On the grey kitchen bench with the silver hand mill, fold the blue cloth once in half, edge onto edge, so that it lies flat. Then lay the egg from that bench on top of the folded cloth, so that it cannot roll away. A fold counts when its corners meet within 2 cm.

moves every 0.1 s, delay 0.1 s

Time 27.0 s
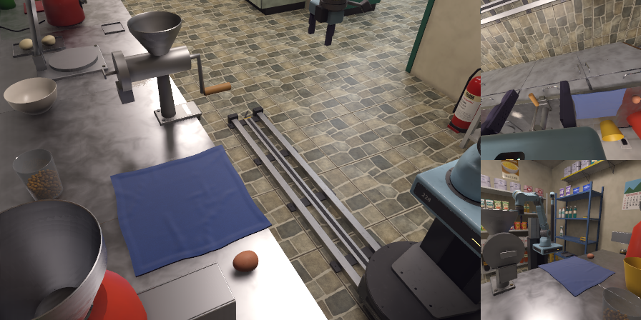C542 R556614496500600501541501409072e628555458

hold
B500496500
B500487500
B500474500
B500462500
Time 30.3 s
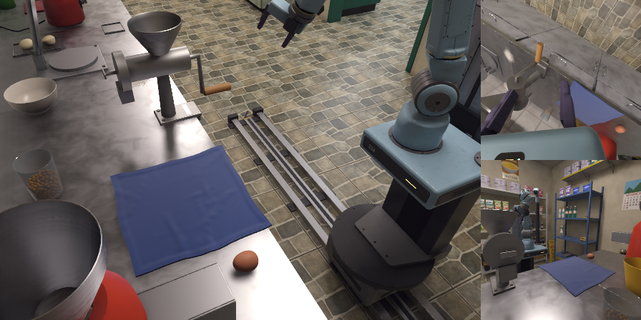C542 R524613490463589527580546460072e621547490

R495499447510484507500
R494500446510484507500
R494499445510483507500
R494498444510483507500
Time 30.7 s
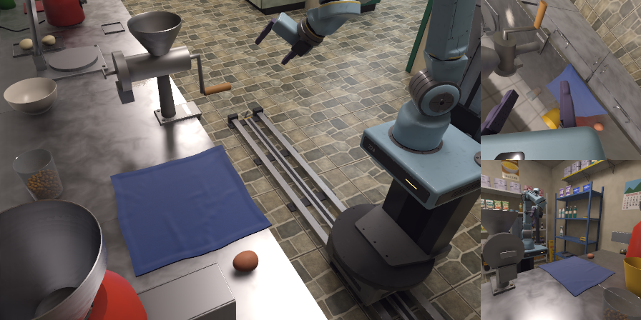C542 R522612466446579529580559489072e620547486

R494499445510483507500
R495500449509484507500
R498500469505491504500
R499499489
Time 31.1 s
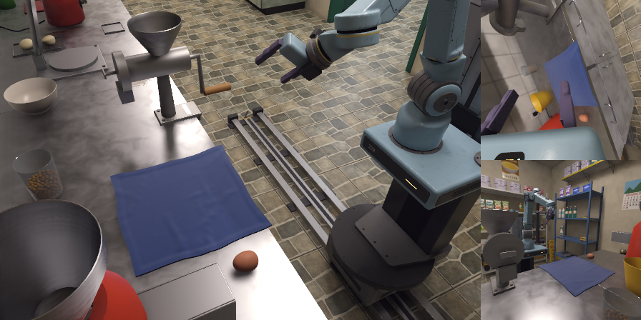C542 R520612443432569525573566516072e614549480

hold
R500500501500500500500
hold
hold
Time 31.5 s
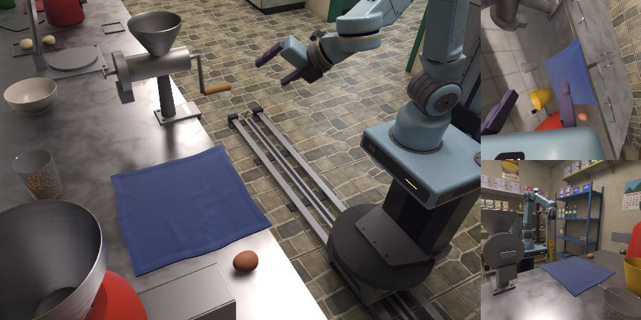C542 R519612443432569525573566517072e613549480

R498500500
R494500499500499501500
R488500499499498502500
R482500498499498502500
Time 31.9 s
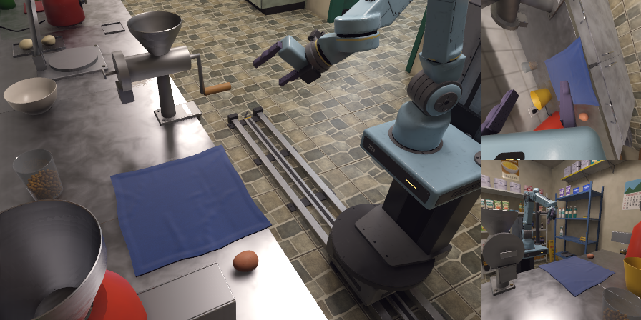C542 R518612442431568524572567518072e612549479

R476501498499498503500
R470501497499497504500
R466501498499497505500
R460502497499496506500e478509492
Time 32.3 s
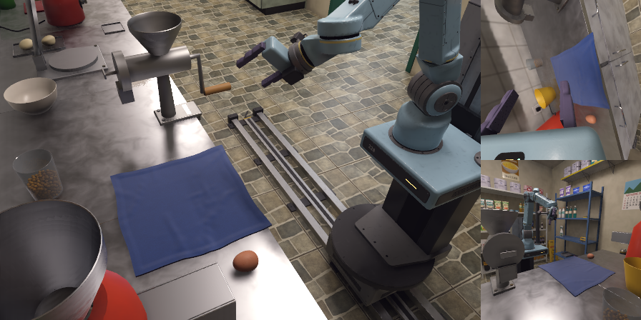C542 R506612441427565520568571519072e606552479

R456503496500495506500e477511488
R454503496501494507500e474514487
R452505496502493508500e473516487
R450506495504492508500e471518485
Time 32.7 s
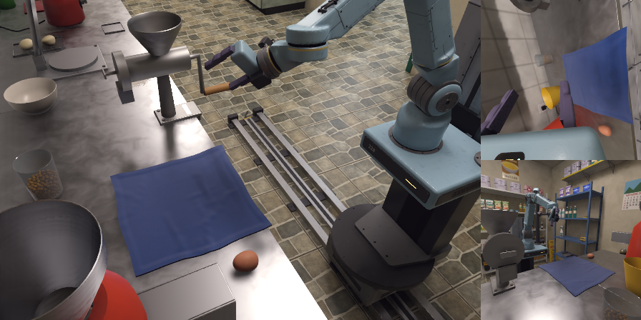C542 R487613440420558515560576525072e595557474

R450507493505491508500e472520482
R450508491507490509500e472523480
R452510489508488509500e473526478
R457510486510487509500e475527477
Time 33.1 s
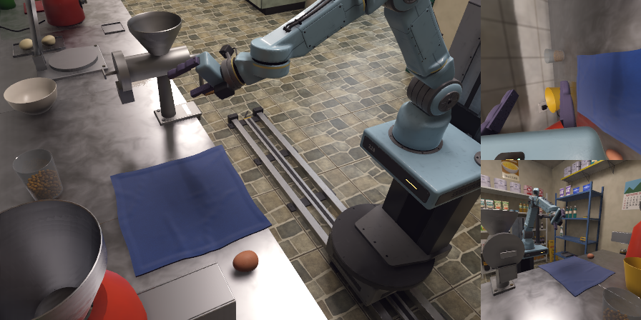C542 R465617437412547508546580540072e582566467

R461510482512487509500e477529475
R464512477513486508500e479531474
R468514473514484507500e481532473
R474514469516483506500e484532473
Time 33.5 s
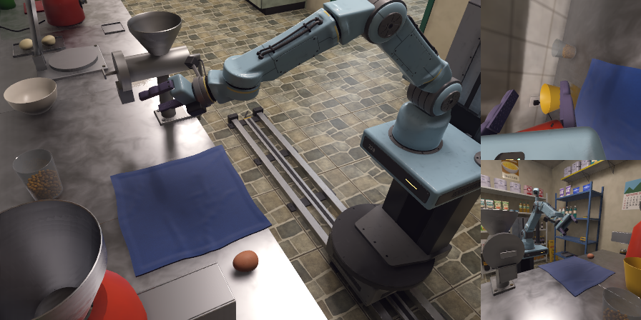C542 R448622429407536497526574562072e571579456

R480516464517483506500e486534472
R485518461518483505500e489535473
R490519459519483503500e492535475
R495520458519483503500e493533477
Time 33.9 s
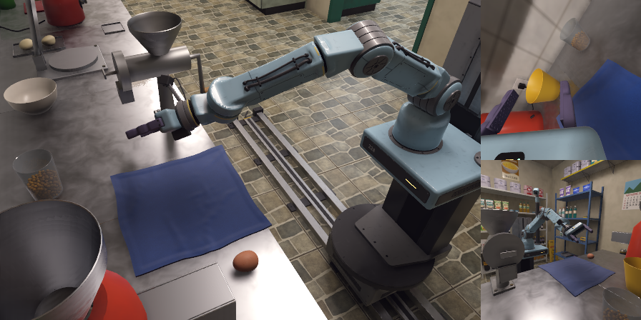C542 R440630413407532481502556583072e565593444

R499523458519483502500
R503524459518484502500
R506523462517486501500
R508522465516487501500
